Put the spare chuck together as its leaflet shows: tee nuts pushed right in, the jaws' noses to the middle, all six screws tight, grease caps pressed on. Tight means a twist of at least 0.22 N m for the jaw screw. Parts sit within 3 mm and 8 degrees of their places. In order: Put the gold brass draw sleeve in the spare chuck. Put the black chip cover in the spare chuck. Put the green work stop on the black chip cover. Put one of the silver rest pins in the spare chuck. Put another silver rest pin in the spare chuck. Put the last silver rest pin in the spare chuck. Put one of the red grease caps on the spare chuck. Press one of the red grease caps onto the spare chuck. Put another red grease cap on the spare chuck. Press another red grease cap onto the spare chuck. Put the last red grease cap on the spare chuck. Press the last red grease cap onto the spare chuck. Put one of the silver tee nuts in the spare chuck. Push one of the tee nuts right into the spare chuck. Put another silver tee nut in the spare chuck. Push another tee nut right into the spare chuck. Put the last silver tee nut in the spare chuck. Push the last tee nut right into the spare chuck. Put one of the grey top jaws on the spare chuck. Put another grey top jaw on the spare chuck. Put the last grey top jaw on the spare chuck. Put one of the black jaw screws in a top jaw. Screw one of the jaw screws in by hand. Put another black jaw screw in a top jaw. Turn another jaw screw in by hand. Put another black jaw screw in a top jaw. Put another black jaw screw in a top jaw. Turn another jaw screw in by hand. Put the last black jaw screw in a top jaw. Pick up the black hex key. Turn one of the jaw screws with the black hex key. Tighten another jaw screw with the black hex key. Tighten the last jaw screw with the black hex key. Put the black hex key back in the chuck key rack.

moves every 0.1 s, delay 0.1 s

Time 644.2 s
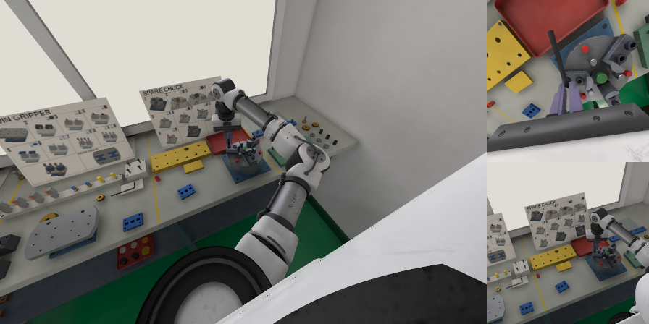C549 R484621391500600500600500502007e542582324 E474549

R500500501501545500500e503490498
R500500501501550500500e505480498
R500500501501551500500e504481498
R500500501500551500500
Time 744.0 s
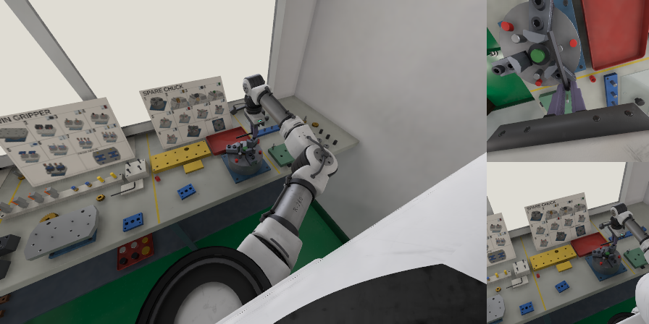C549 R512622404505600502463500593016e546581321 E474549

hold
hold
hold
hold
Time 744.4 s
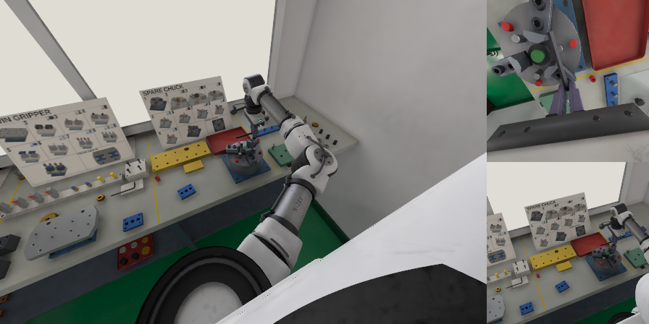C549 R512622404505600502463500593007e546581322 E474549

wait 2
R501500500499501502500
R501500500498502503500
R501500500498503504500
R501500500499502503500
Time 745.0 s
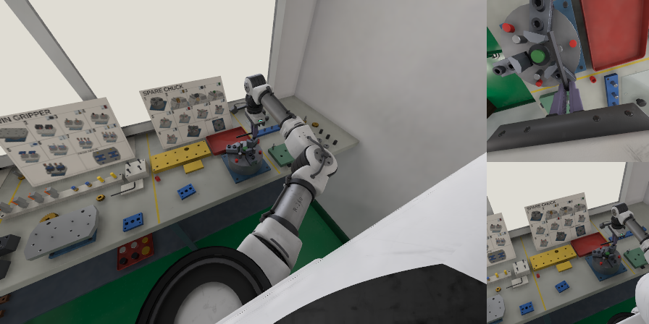C549 R513622404502600500465500594007e545582322 E474549

R500500500499501502500
hold
R500500500
hold
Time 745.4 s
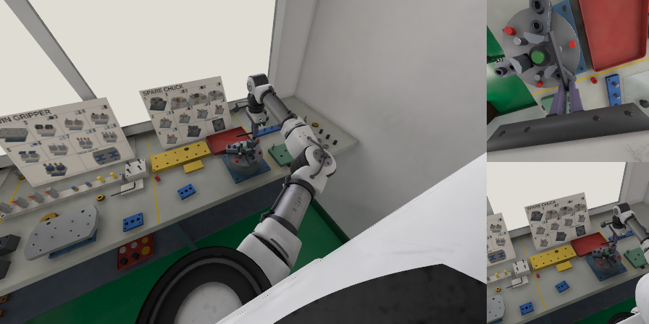C549 R513622404499600499466501594007e545582322 E474549

hold
R501500500
R501501500
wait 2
R501501501500511500500
R501501501500522500500
R501501500500535500500
R501501500500545499500
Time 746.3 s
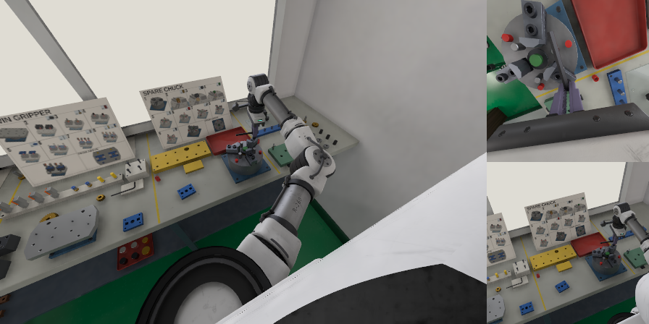C549 R513622404499600499486501599007e545584322 E474549

R501501500500550499500
R501501500500550500500
R501501500500550500500e507477497
R501500500500551500500
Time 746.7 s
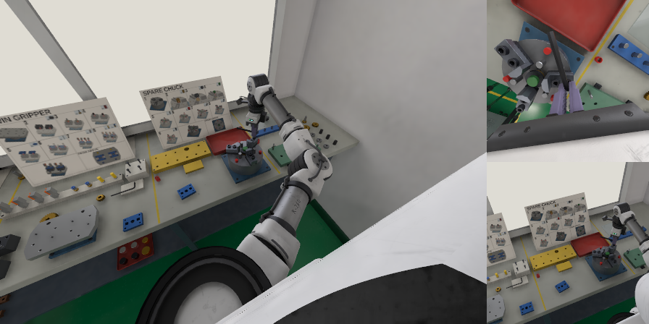C549 R513622405499600500561501579007e545582322 E474549

R501500500500551500500
R501500500499551499500e499502501
R501500500499551500500
R501500500500550500500
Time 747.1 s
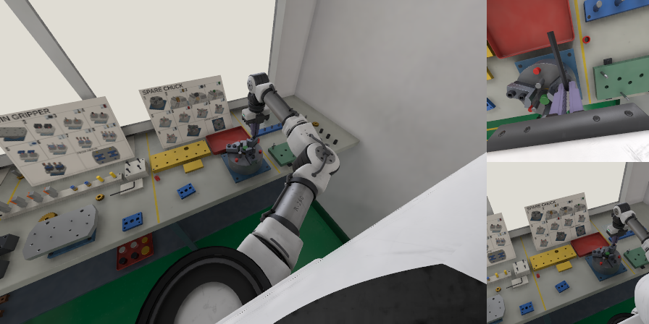C549 R513619405499600500596500527007e546578322 E474549

R501500500500550500500e500501500
R500500500500550499500
R500500500500550499500
R500501500500550500500e500504500
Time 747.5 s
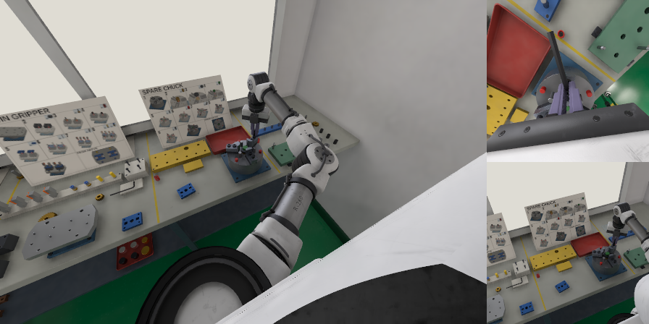C549 R514621405500600501590500456007e545581322 E474549

R500501500500550500500
R500500500500550500500
R500500501500550500500e499503500
R500500501500550500500
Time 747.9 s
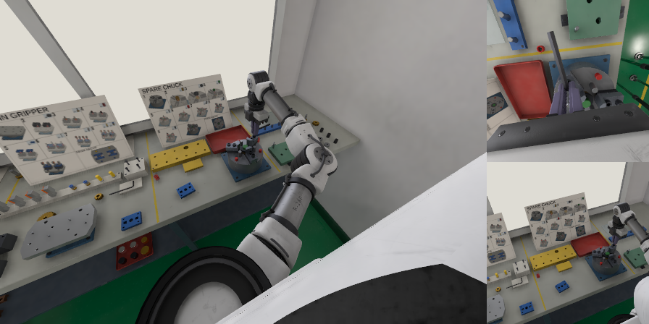C549 R514620404500600500537500407007e545581322 E474549

R500500501501550500500e502494499
R500500501501550500500e503492498
R500500501501550500500
R500500501500548499500
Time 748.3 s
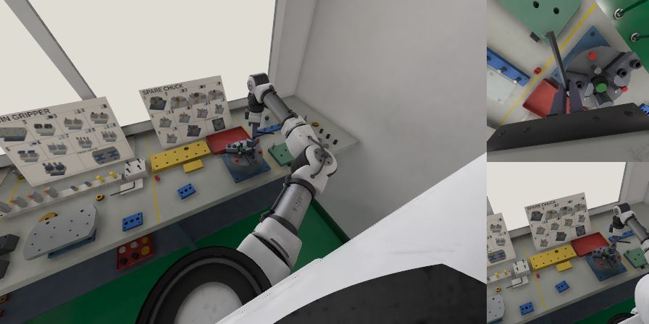C549 R514623404500600499466500406007e545583322 E474549

R500500501500540499500e499502501
R500500501501529500500
R500500501501516500500
hold
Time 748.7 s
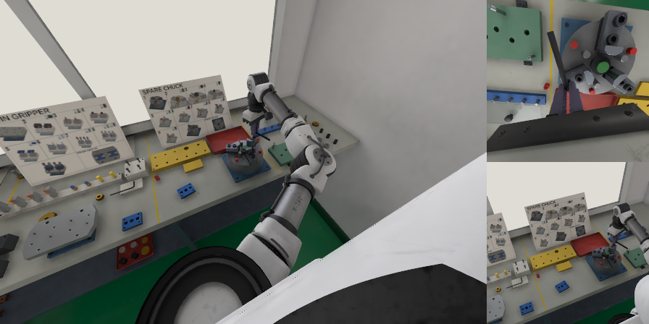C549 R514621403500600499424500435007e545582322 E474549

hold
hold
R500500501501495500500
R500499501501491500500
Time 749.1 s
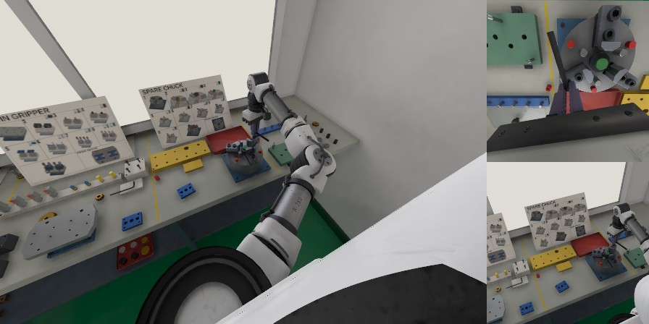C549 R514621403501600499423500436007e545582322 E474549

R500497501500492500500
R500495501
R500494501
R500494500
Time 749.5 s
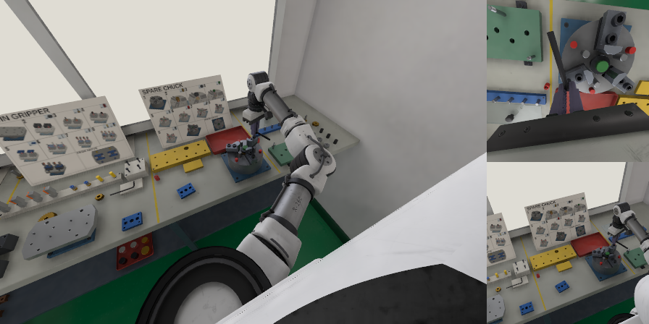C549 R514620403501600499428499430007e545581322 E474549

hold
hold
hold
R500500500500490500500
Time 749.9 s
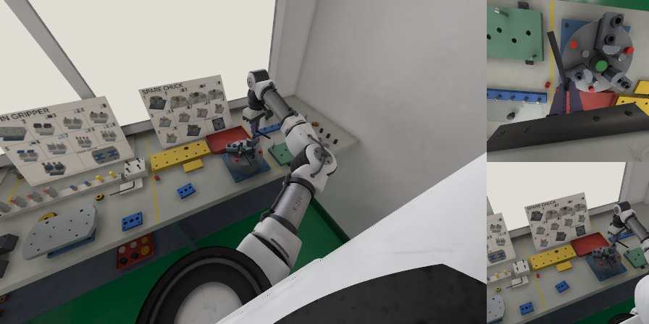C549 R514619403501600499429500430007e545581322 E474549

R500500500500478500500
R500500500500464500500e502496499
R500500500500454500500
R501499500500450500500e502496499
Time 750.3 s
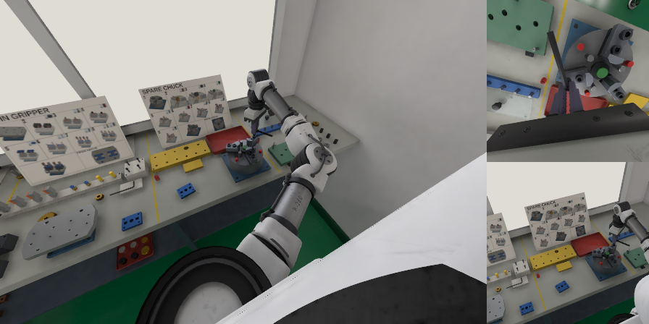C549 R514617404501600500460500408007e545578322 E474549

R500498500500449501500
R500501499500449500500e501496499
R500501500500449500500
R500500500500448500500
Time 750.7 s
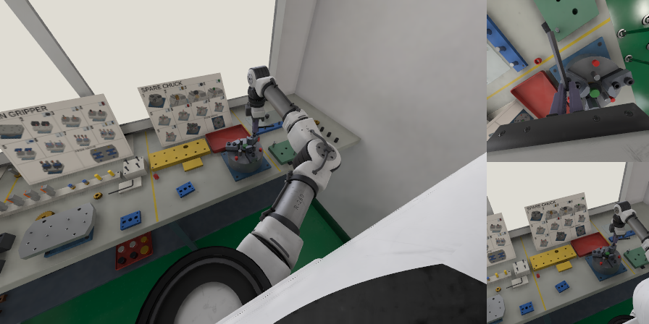C549 R514618404501600501532500405007e546578322 E474549

R500501500500448500500e500498500
R500499500500449500500
R500500500500449500500
R500502500500449500500e501498500
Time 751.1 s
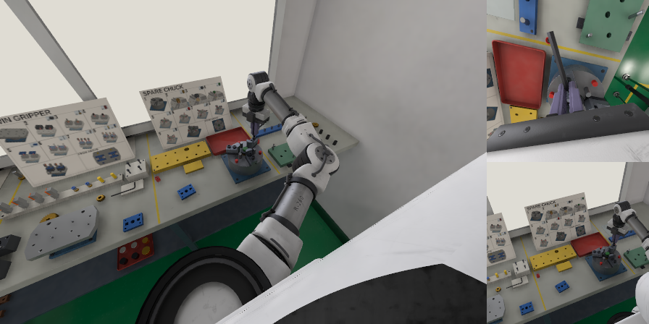C549 R514621405500600501588500453007e546580322 E474549

R500500500500449500500
R501499500500449500500
R500498500500448500500e500495500
R499500500500448500500
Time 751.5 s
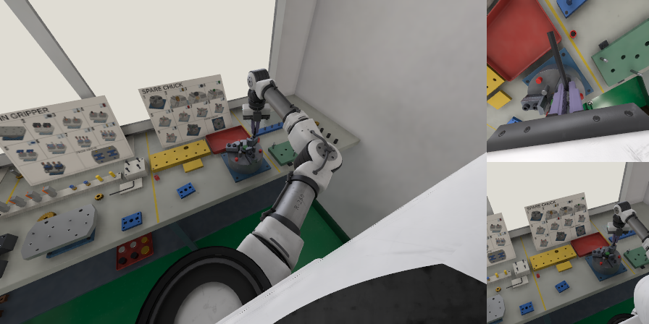C549 R513618405499600501597501525007e546576321 E474549

R500500500500449500500
R500501500500449500500
R500499500500449500500
R500500500501448500500
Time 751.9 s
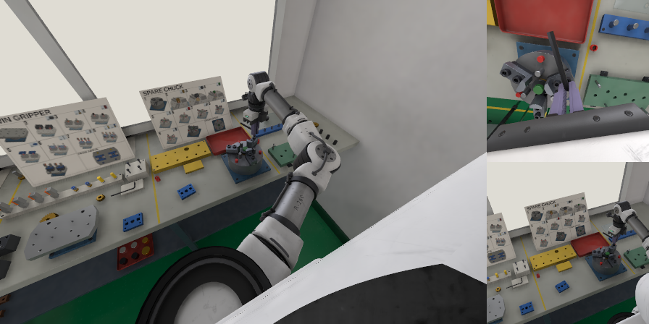C549 R513620404499600500554501584007e546578321 E474549

R500500500501448500500
R500500500500449500500
R500500500500449500500
R500500500500449500500
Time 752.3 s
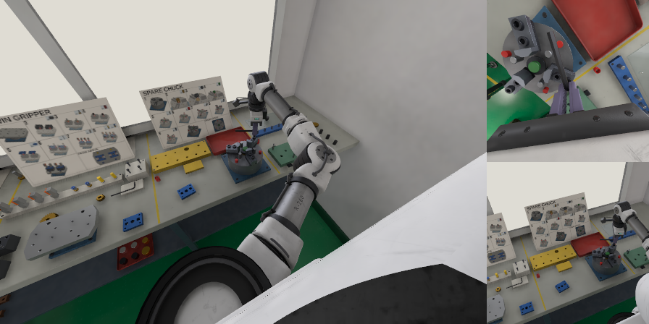C549 R513620404499600500482500598007e546579321 E474549

R500500500500449500500
R500500500500448500500
R500500500500450500500
R500500500500459500500
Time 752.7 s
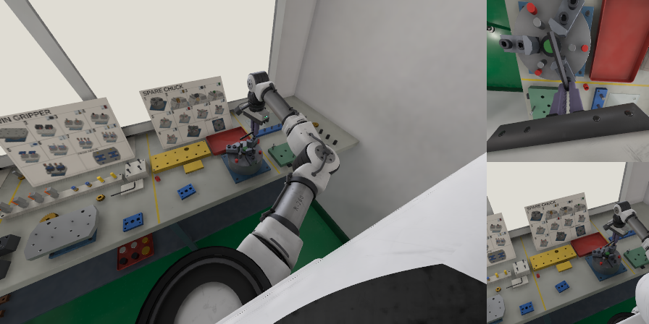C549 R513620403499600499420500560007e546579322 E474549

R500500500500470500500
R500500500500484500500
R500500500500494500500
hold
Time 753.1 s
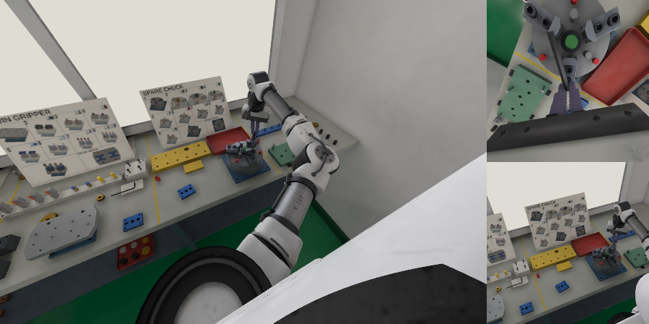C549 R513620403500600499404500527007e546579322 E474549

hold
R500501499500498500500
R500502499500497500500
R500503500500498500500
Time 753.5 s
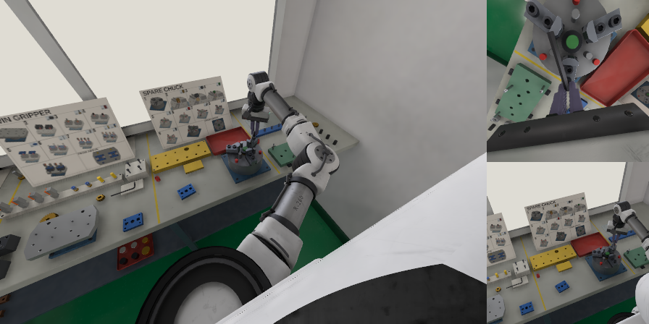C549 R513620403500600499403500525007e546579321 E474549

R500503500
R499503500500502500500
R500502500500506500500
R500503500500507500500
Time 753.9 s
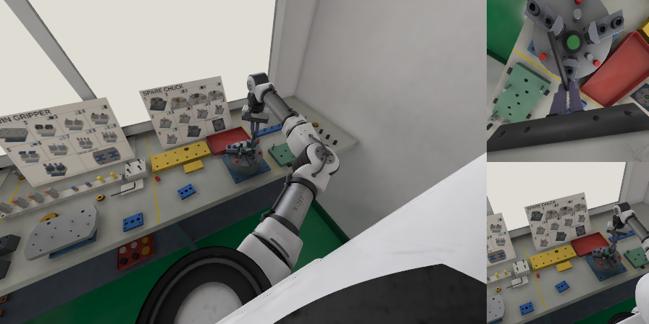C549 R513621403500600499403500526007e546580321 E474549

R500502500500507500500
hold
hold
R500500500
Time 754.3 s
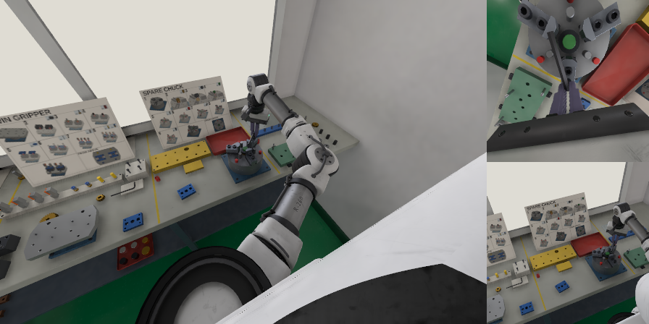C549 R513622403500600499406500533007e546581321 E474549

hold
hold
R500501500
R500502500
R500502500
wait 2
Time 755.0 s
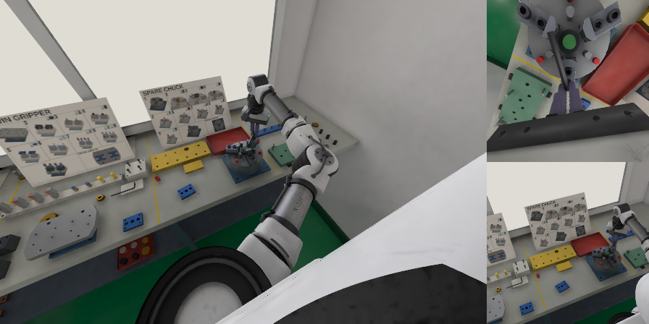C549 R513623403500600499406500533007e546581321 E474549

R500501500500511500500
R500501500500523500500
R501501500500536500500
R501500500500545500500e499500500
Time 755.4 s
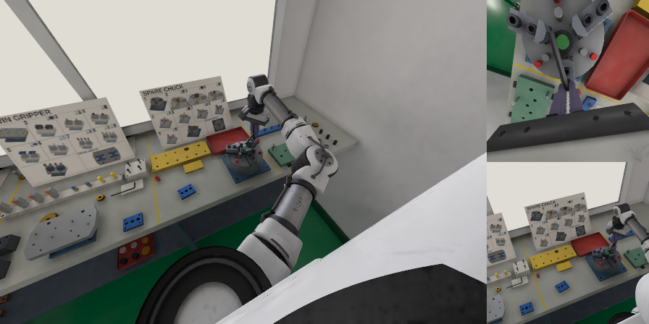C549 R513623403500600500420500560007e546582321 E474549

R501500500499550500500
R500500500499552500500
R500500500500552500500e499503501
R500500500500551500500
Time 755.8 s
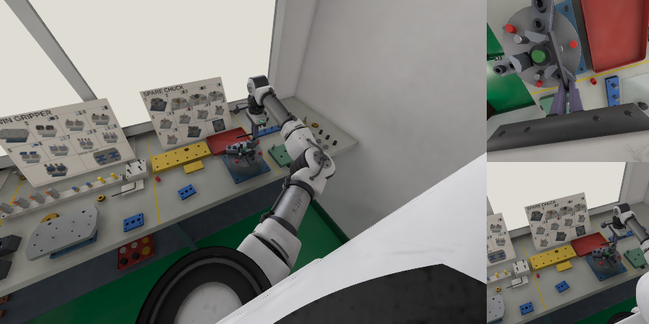C549 R512623404499600500490500600007e545584322 E474549

R501500500500551500500
R500500500499552500500e501497500
R500500499499552500500e502491499
R500500499500552499500
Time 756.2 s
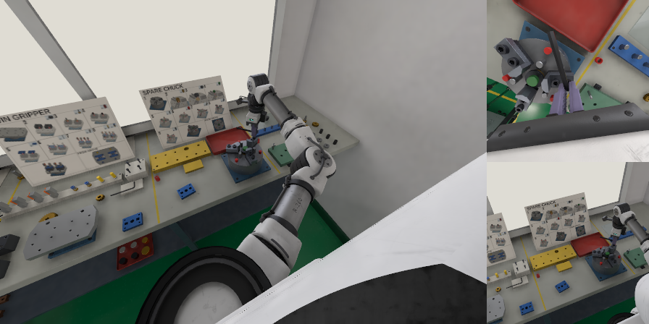C549 R513622404499600500553500585007e546581322 E474549

R500500499500551499500e500500500
R500501499500551500500
R500501499499552501500
R500500499499552501500e498503501
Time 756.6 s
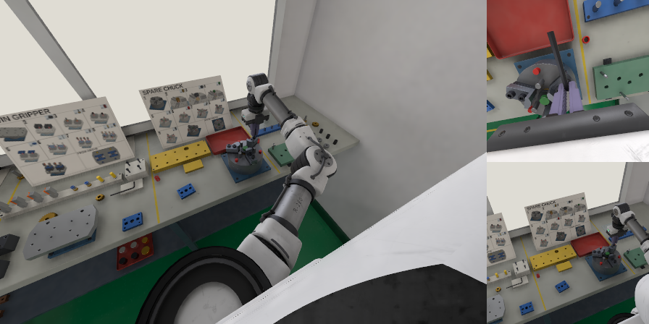C549 R513622405500600501597500526007e545583322 E474549

R500500499499551500500e501495500
R500500500500551500500e502491499
R500500500500552500500
R500500500500552500500e500500500
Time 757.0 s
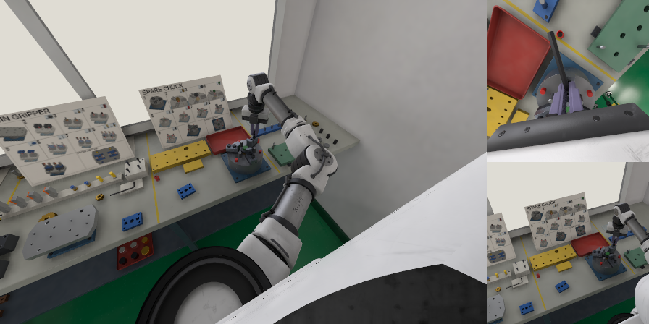C549 R514623405500600501588500453007e546583322 E474549

R500501500500551500500
R500500500500551500500
R500500500500551500500e499503500
R499500500500552500500e500500499
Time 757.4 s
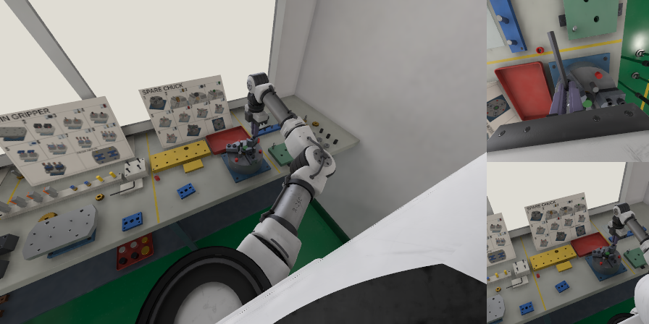C549 R514622404501600500533500406007e545583322 E474549

R499500500500552500500e502493499
R500500500500551500500
R500500500501551500500e501499499
R500499500501550500500
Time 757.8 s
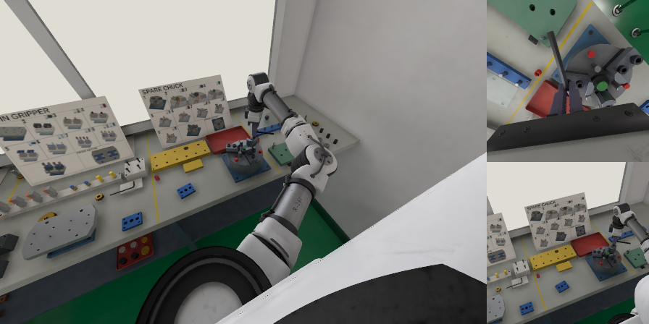C549 R514622404501600500460500408007e545582322 E474549

R500499500500541500500
R500501500500530500500
R500501500500516500500
R500501500500506500500
